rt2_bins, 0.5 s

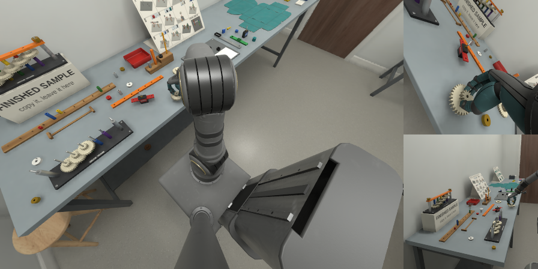R 407 -148 42, 0 0 -100, 95 31 0, 18, tips 13 23 104, 21 53 105, 5 54 105. Base. Camera -17 113 551, 31 -32 -90, -72 -69 0

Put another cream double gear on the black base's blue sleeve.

0 137 213 163 128 128 112 246 128 128 128 128 127 128 128 128 128 128 128 128
